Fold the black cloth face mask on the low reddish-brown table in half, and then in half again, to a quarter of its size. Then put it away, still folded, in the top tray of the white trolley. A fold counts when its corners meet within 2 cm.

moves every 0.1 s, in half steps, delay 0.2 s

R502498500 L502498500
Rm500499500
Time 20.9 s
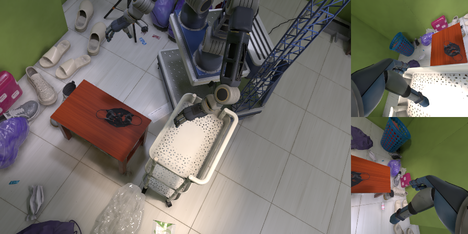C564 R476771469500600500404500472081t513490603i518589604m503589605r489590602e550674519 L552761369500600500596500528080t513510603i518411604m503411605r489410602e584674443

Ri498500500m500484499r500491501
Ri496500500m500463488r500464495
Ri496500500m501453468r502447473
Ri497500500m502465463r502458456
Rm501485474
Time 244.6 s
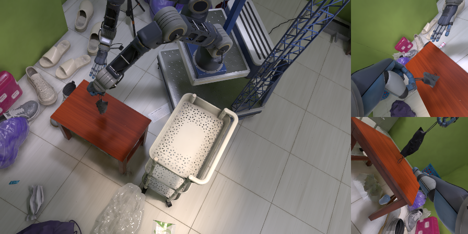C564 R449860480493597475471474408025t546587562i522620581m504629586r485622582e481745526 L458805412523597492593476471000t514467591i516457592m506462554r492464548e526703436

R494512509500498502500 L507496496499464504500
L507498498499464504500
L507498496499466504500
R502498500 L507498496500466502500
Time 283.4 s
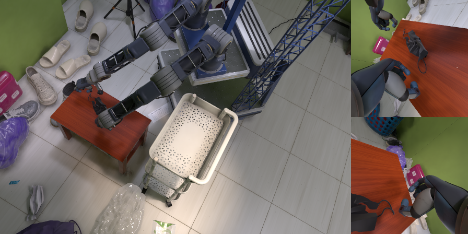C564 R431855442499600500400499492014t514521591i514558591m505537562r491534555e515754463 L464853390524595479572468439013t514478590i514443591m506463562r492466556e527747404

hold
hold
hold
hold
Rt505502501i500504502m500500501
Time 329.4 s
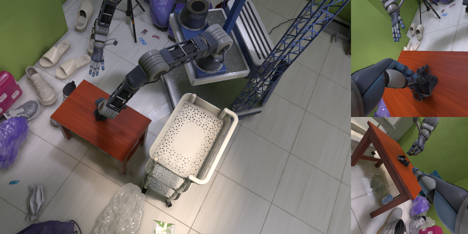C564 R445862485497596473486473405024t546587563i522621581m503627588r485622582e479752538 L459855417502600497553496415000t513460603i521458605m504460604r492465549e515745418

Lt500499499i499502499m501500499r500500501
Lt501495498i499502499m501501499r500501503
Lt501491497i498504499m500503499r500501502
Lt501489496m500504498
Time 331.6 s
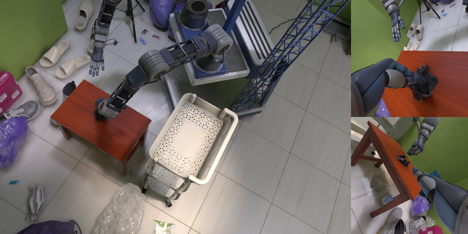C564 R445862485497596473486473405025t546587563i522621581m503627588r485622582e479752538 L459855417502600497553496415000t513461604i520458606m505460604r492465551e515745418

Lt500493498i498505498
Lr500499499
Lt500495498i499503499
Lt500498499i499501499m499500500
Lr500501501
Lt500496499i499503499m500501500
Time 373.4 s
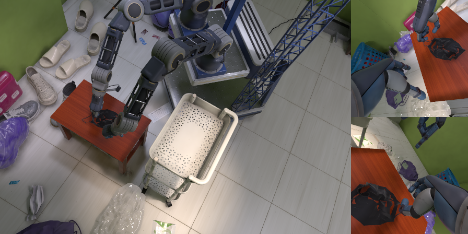C564 R455844407500600500473500404012t514522591i514557591m505536562r492533555e488754496 L476826371521598499597479491052t512505605i514414605m505465565r492466555e527721416

hold
Lt500496501i500503501
R496498517498496500500 Lt500485501i500512501
R488502540496494501500
R480506565493490502500 L499504512500506502500t500489500i500511500
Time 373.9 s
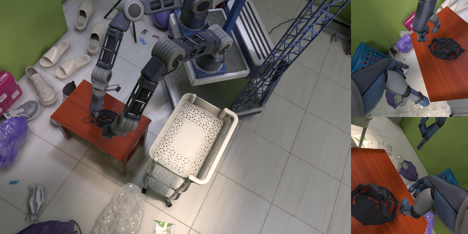C564 R455844408500600500474500404012t514522591i514557591m505536562r492533555e487754497 L476826371521598499597479491056t513507604i513414605m505464562r492466556e527721416

R475508578491486502500 L499512529501516504500t500490500i500511500
R474514584487484501500 L500518543502526507500t500488500i500512500
R478522581485484501500 L500524551502532509500t500490500i500511500
R484530574481484502500 L499526557502534509500t500496499i500503499e502508492
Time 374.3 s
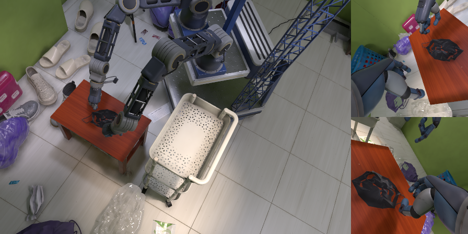C564 R450846422499600494482494402012t514522591i514557591m505536562r492533555e481760517 L476829375519598497597481483031t513491605i513430606m505464562r492466556e528721414

R490538566479482503500 L499526557502534509500t500502500i500502500
R494536552479484501500 L499528557502536507500t500501500i500503500
R495528538484488500500 L499530553502536507500t500493499i501510499m500500499r500500499
R499516522491492502500 L498534551504534507500t500499500i500501500m501500500r501500500
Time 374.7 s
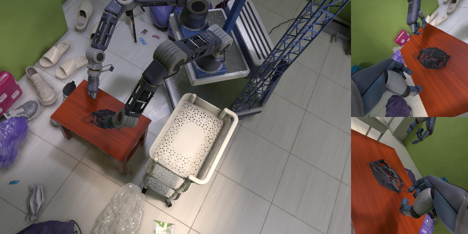C564 R447854437499598480495480402012t514522591i514557591m505536562r492533555e481781538 L475835387512599495590487458023t513486605i513437605m505464562r492466556e529723412

R500504508 L497538545506534508500t499498500r500500501
L496540542504536507500m500500501r500500501
L496542540505536505500
L495546538505534503500
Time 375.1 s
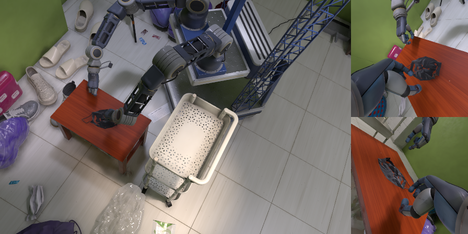C564 R446856441500597474500474403012t514522591i514557591m505536562r492533555e483787542 L474843398505600496576493435019t513483604i513439605m506464562r492466556e528731409

L495546536505534505500
L497538530505530505500
R500498502 L497528520503522503500
L499516512
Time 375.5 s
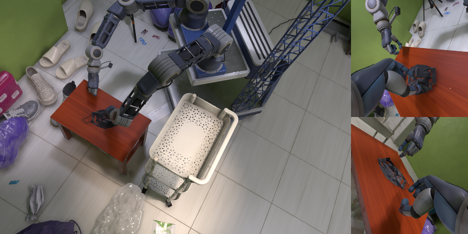C564 R446856441500597474500474403012t514522591i514557591m505536562r492533555e483787541 L473853406501600499556498417019t512482604i513439605m505464563r492466556e524741409

L501504506500504500500
hold
R502498500
Lt500496500i499503500
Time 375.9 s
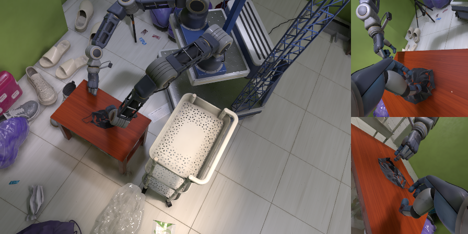C564 R446857441500597474500474403012t514522591i514557591m505536562r492533555e483787541 L472857409500600500549500413019t512482604i513439605m505464563r492466556e523744409

L500508500500506500500t501496499i500504499m500500499r500500499
L498522500502516500500t501497500i500502500m500499500
L498534500500522500500t500496499i500504499m500500499
L498538500500522502500t500500501i500501500m500500501
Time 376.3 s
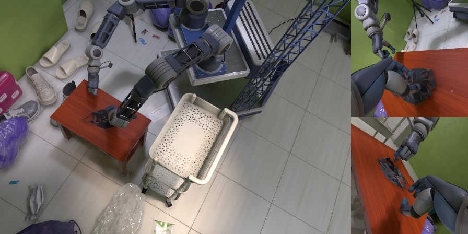C564 R446857441500597474499474403012t514522591i514557591m505536562r492533555e483787541 L472859409500600500544500410014t513479604i513442605m505464562r492466555e522747409

L498532500500516502500t500497499i500504499m500501500
L500526500500506500500t500501501i500500501m500500501e492532506
L500518502t500496499i500503500m500499500e493524504
L500510502t500501501i500499501m500499500e498514501
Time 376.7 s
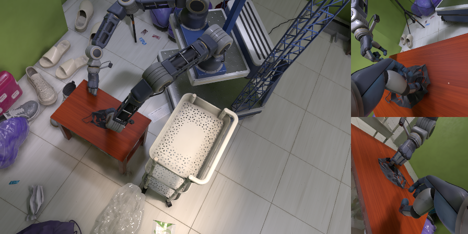C564 R446856441500597474500474403012t514522591i514557591m505536562r492533555e483787541 L472867408500600500534500406010t513477604i513444605m505464562r492466555e520757410

L500504500t500501500e498510500
Le498506500
L502498500
hold
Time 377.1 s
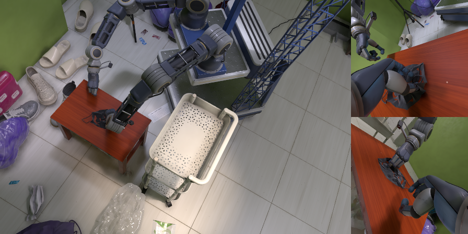C564 R446856441500597474500474403012t514522591i514557591m505536562r492533555e483787541 L471868409500600500534500406012t513478604i513443606m505463562r492466555e519758411

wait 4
Lt500495500i500506500
hold
Li500507499
Lt500496500i501507499
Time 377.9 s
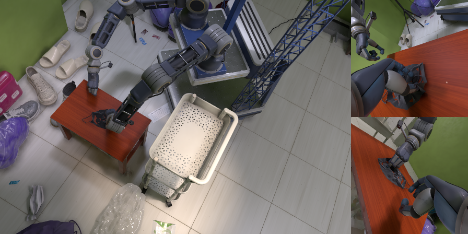C564 R446857441500597474499474403012t514522591i514557591m505536562r492533555e483787541 L472868409500600500534500406009t513476604i513446606m505463562r492466555e520758411

Lt500496500i501506500
Lt500496500
Lt500496500i500505500
Lt500496500i501505499
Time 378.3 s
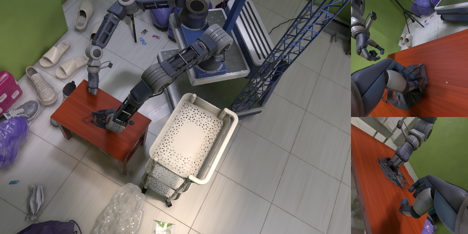C564 R446857441500597474499474403012t514522591i514557591m505536562r492533555e483787541 L472868409500600500534500406000t513471604i514453606m505463562r492466555e520758411

Lt500496500i501506499
Lt500495500i501505499
Lt499494500
L500498500t500493499
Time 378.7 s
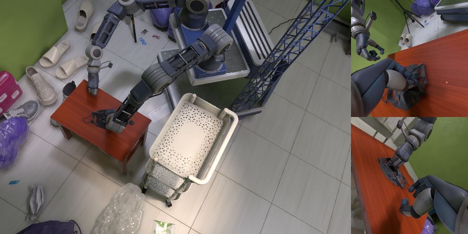C564 R446857441500597474499474403012t514522591i514557591m505536562r492533555e483787541 L472868409500600500534500406000t513468605i514457605m505463562r492466555e520758411

Lt500492499i500501500
Lt501491497i501506498
Lt501487496i501510496m500500497r500500498
Lt501484494i502514494
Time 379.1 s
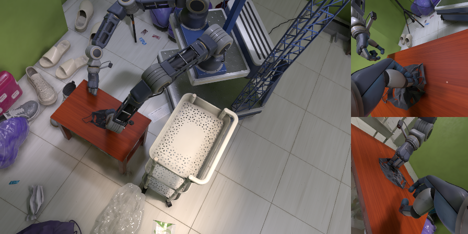C564 R446857441500597474499474403012t514522591i514557591m505536562r492533555e483787541 L471868409500600500534500406000t512465606i515458605m505463562r492466555e520758411

Lr500500497
Lm500500497
Lr500500498
Lm500500497r500500498
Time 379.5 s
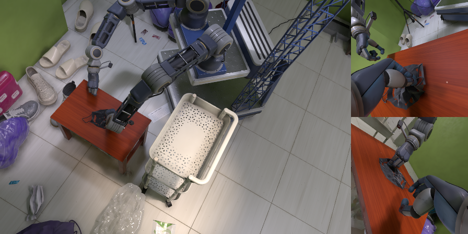C564 R446857441500597474499474403012t514522591i514557591m505536562r492533555e483787541 L471868409500600500534500406000t510464605i515459605m505463559r492466552e520758411

Lm500500497r500500498
L502498500r500500498
L504496501m500500498r500500498
L504492501500496500500m500500498r500499498
L506488501500492500500
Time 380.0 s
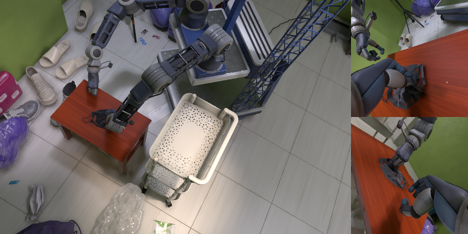C564 R446857441500597474499474403012t514522591i514557591m505536562r492533555e483787541 L472868409500600500534500406000t509464605i515459605m505463555r492466549e520758410

L508484502500490500500m500499498
L508484502500486500500m500499499r500499499
L508486502500480500500
L510488500500474500500
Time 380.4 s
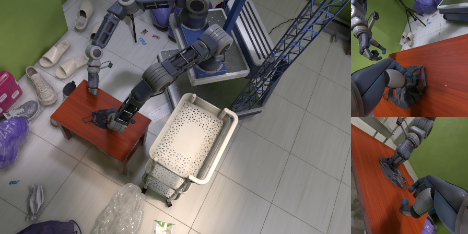C564 R446857441500597474499474403012t514522591i514557591m505536562r492533555e483787541 L473866409500600500540500408000t509463605i515459605m505462553r492465548e521753409

L510488500500468500500t504499500i499500500m500501503r500500502
L510490500500464500500m500501506r500501505e520472486
L508490500500464500500t504496499i500503499m500501506r500501505
L508490500500464500500t503493498i500505498r500501504
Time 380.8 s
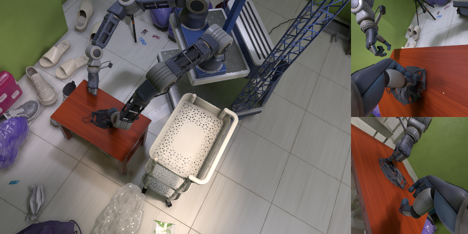C564 R446857441500597474499474403012t514522591i514557591m505536562r492533555e483787541 L475864409500600500559500419000t509465605i515458605m505463554r492465548e525747406

L510490502500466502500i501506498
L510492502500466502500t503492497i501506498
L508490500500464500500t503491497i501508497m500500499r500500499
L508492500500468500500t503493498i501506498
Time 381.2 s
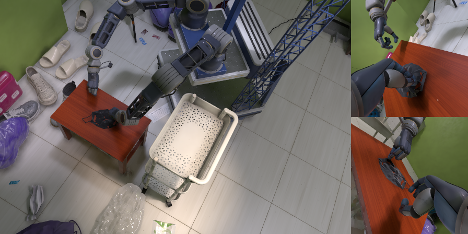C564 R446857441500597474500474403012t514522591i514557591m505536562r492533555e483787541 L477862409500600500578500438000t510465605i514457605m505463559r492466553e533743400

L508492500500476500500t503492498i501506498
L506494501500486500500
Lt504493498i501505498
Lt503495498i500503499m500500501r500500501
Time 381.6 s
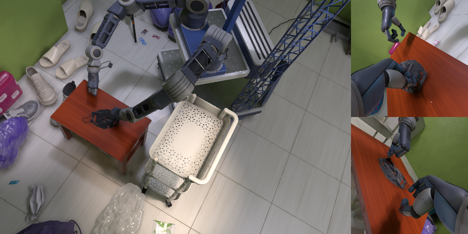C564 R446857441500597474499474403012t514522591i514557591m505536562r492533555e483787541 L478861409500600500590500456000t510465605i514458605m505463558r492466552e542744393

Lt503498499i499500500m500500502
Li500499500m500500503r500500502
Lt503491498i501506498m500500502
Lt503489497i501509497m500500498r500500499
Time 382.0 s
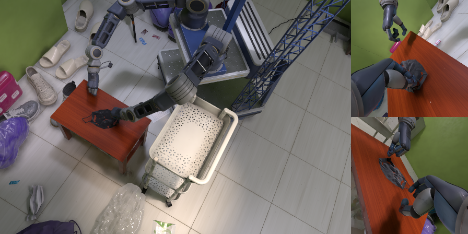C564 R446857441500597474499474403012t514522591i514557591m505536562r492533555e483787541 L478861409500600500590500457000t510466605i514458605m505463560r492466553e543745393

Lt503496499i500501500m500500498
Lt503497499i500499500m500501500r499500500
Lt503494498i500503499m500500502r500500501
Lt504488496i502510496m500499500r500499500
Rt500502500i500498500 L500496500t503486495i502513495m500500497r500500498
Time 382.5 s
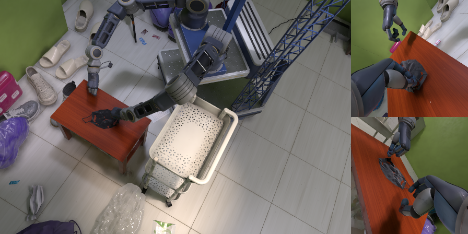C564 R446857441500597474499474403012t514522591i514557591m505536562r492533555e483787541 L478861409500600500590500457000t510466605i514457605m505464560r491466553e543745393

Rt500503499i500498499m500500499r500500499 L495488497499506498500t503487496i502511496
Rt500502500i500498500m500501500r500501500 L487474495496516493500t504489496i502510496m500500497r500500498
Rt500502499i500498499m500500499 L480460491492524490500t504498500i499500500r500499498
Rt500503499i500497499m500500498r500500498 L476454488491528487500t504499500i499498500m500500501r500500501
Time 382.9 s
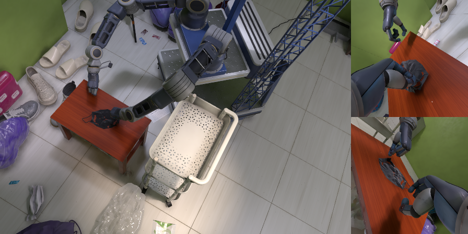C564 R446857441500597474499474403009t514524590i515555591m505537562r492534555e483787541 L477858408502600498588497452000t509464604i515460605m505464557r491466551e535739399

Rt500499500i500499500m500500501r500499500e495488495 L483466492494520490500m500500504r500501503
Rt500499501i500501501e492472492 Lt503494498i500503499
Rr500500501e491470487 Lt503497499i500499500m500500503r500500502
R502498499e492472484 L502498500i500499500m500500502r500500502
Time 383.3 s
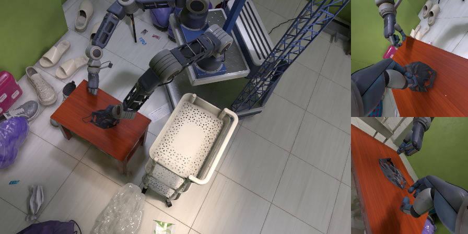C564 R446857441500597474500474403008t514525590i515554591m505537562r492533555e482784540 L474852406508599494580490440000t510466605i514459605m505463560r492466553e525733410

Re493474486 Lt503495499i500501500
R500498500e494476484 Lt503496499
Re495478486 L500498500t502494498i500502499
Re496478485 Lt503488496i502510496m500500498r500500498
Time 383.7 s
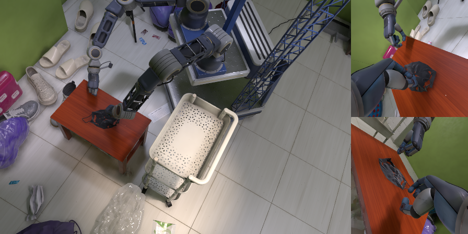C564 R446857441500597474499474403009t514524591i515555592m505537563r492534555e481778538 L474852407508599494580490440000t510466605i514458605m505463562r492466555e526733410

R503494497502504499500 L496486493499502498500t503485495i502512495m500500497
R507484489506510499500 L485460476496506493500r500500498
R513480480513518499500 L477440459494506490500m500500497r500500498
R515474473517524498500 L475428442492498490500t505488496r500500498
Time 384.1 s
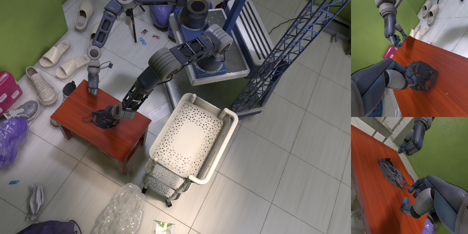C564 R447855440499597476496476403009t514524591i515555592m505537563r492534555e480771534 L472848404510599492578487439000t508463604i514459605m505463559r492466553e523731414

R516472467517528496500 L478426431492490490500t505489496i502510496m500500497r500500498
R518478467517530496500 L478426429494488490500r500500498e486492523
R522484468515532497500 L478426429494488490500m500500498r500500498
R524490467509534498500 L476426430492490490500t505490497m500500498r500499498
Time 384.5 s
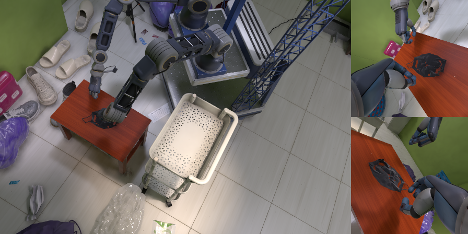C564 R450851433499599489475489404009t514524591i515555592m505537563r492534555e481753518 L467832389519598488580478444000t508463604i515459605m505463556r492466551e520727420

R525498465507534498500 L480432438494490492500m500499498
R527502465507534498500 L485448451495492495500i500509496r500499499
R527502465505534497500 L491466467497494497500t505492497i500508497r500499499
R526504467505534497500e549482415 L497484487m500500501r500499500
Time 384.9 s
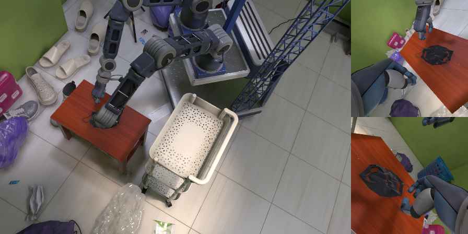C564 R455850426499600496451496413009t514524591i515555592m505537563r492534555e488742499 L463818376525596485582471451000t509463604i515459605m505462554r491465549e519728420

R526508467504534499500e556488413 Li501508497
R526510467504536499500e562494414 Lt504496499i500503499m500501502r500501502
R525510471504536499500e568500415 L500498500t504498500i500499500m500501504r500501503
R523512475502534500500 Lt504497500i500501500m500501505r500501504
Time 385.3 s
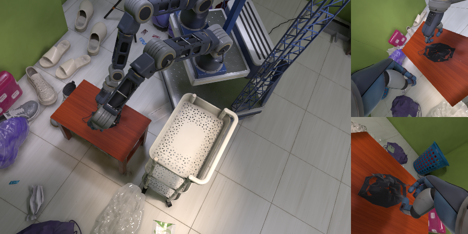C564 R461852419500600499430499429009t514524591i515555592m505537563r492534555e500739480 L462816374526595485582470452000t508465604i514459605m505463555r492465549e519729420

R523514475502534500500 Lm500500504r500501504
R522518477502536500500 Lt504497499i500499500m500500503
R523516475500536502500e570526441 Lt504491498i501506498
R521516474498536501500e543528465 Lt504489497i501509497m500500499r500500499
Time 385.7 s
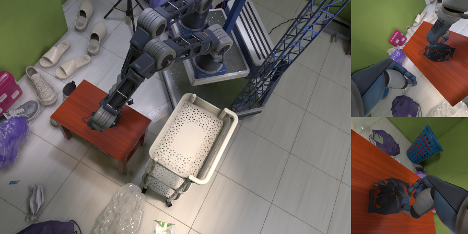C564 R466856413501600500413501450009t514524591i515555592m505537563r492534555e517742463 L462816374526595485582470452000t509465605i514458605m505464560r492466554e519729420

R519518480500532500500e521530480 Lt504488496i502511496m500500497r500500498
R518514486500524500500e509526490 Lt504493498i501506498r500500498
R512508493500516500500e503516497 Lt504498500i500501500m500500499
R507502498500508500500e500508498 Lt504499500i499499500m500500502r500500501
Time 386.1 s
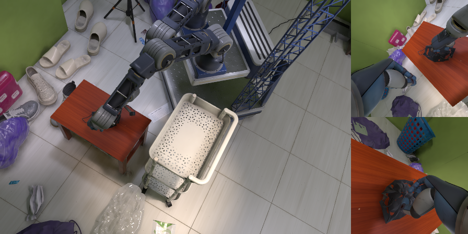C564 R469860408500600499404500471009t514524591i515555592m505537563r492534555e523748458 L462817374526595485582470452000t508464605i515459605m505464558r492466552e519729420

Re498502500 Lt504497499i500501500m500500503r500500502
Lm500500503r500500502
Lt503495499r500500502
Lt504490497i501508497m500499500r500499500
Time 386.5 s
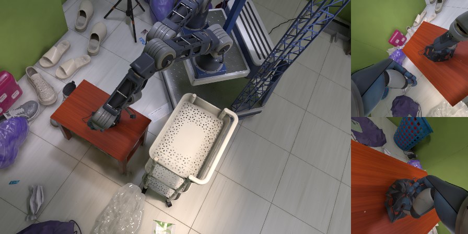C564 R470860408500600500403500475009t514524591i515555592m505537563r492534555e523748458 L462817374526595485582470452000t509465605i514458605m505464561r492466554e519729420

R500498500 Lm500500498r500499498
Lt504491497m500500497
Lr500500498
Lm500500498r500500498
Lt504491497m500500498
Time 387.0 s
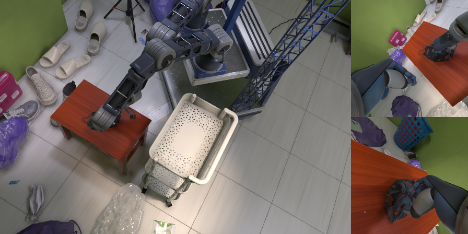C564 R470860408500600500403500475009t514524591i515555592m505537563r492534555e523749458 L462817374526595485582470452000t509464604i514458605m505463559r492465552e519729420

Li501508497
Lr500500499
Lm500500499
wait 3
R500514500500494500500
R500530498500490500500
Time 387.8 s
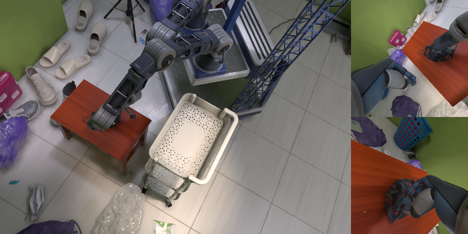C564 R470860408500600500403500475009t514524591i515555592m505537563r492534555e523749458 L462817374526595485582470452000t509464604i514458605m505463556r492465550e519729420

R502538499502488500500
R502536499500490500500
R502530500500494500500
R500522500500498500500
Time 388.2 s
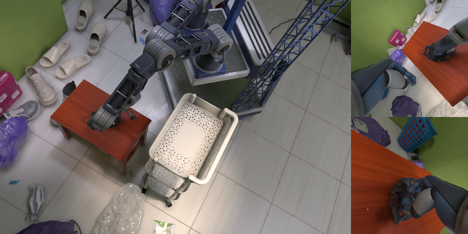C564 R470868407500600500406500467009t514524591i515555592m505537563r492534555e522756457 L462817374526595485582470452000t509464604i514458605m505463556r492465550e519729420

R500516500
R500508500
R501504502
hold
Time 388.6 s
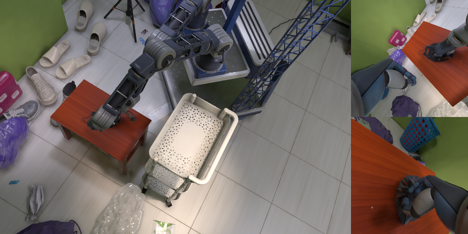C564 R470872407500600500406500466009t514524591i515555592m505537563r492534555e522759457 L462816374526595485582470452000t509464604i514458605m505463556r492465550e519729420

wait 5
Rt501499500
hold
hold
hold
hold
Rt500504501i500495500
hold
Ri501495500
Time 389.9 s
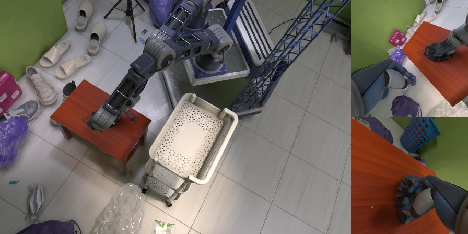C564 R470872407500600500406500466008t515525590i515554592m505537563r492534555e522760457 L462817374526595485582470452000t509464604i514458605m505463556r492465550e519729420

Rt500503500i501495500
Ri500495500
Ri500495500
Rt500496500i500495499
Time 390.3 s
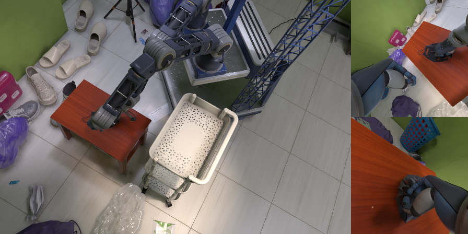C564 R470872407500600500406500466001t514529590i516547592m505537563r492534555e522759457 L462817374526595485582470452000t509464604i514458605m505463556r492465550e519729420

Ri501495499
Ri501495499
Rt500498501i501496499
Rt500501501i500499499m500500499
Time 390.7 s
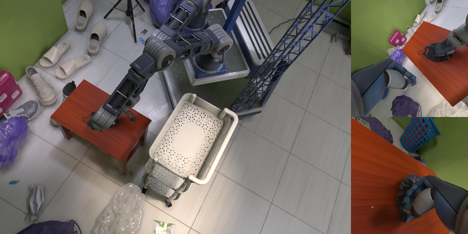C564 R470872407500600500406500466000t514526589i516541591m505537563r492534555e522760457 L462817374526595485582470452000t509464604i514458605m505463556r492465550e519729420

Rt500504500i500498498m500500497r500500498
Rt500504499i500498498
Rt501504499i501497498m500500497r500500497
Rt501504499m500500497
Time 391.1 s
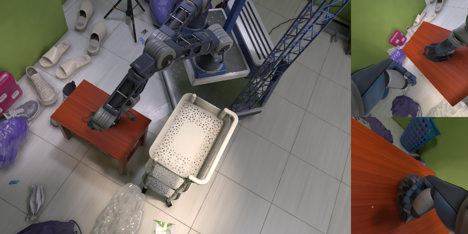C564 R470872407500600500406500466000t514528589i517540590m505537560r492534554e522760457 L462816374526595485582470452000t509464604i514458605m505463556r492465550e519729420

Rr500500498
R500500500t500504499m500500497r500500498
Rr500500498
Rm500500497r500501498
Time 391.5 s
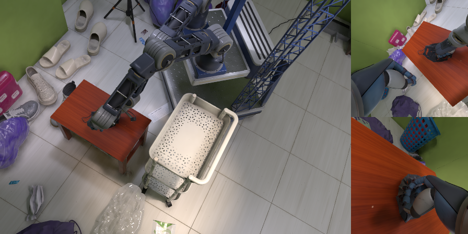C564 R470872407500600500406500466000t515529589i518539590m505537557r492534551e522760457 L462817374526595485582470452000t509464604i514458605m505463556r492465550e519729420

hold
Rr500501499
Rr500501499
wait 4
R501496502
R501494502
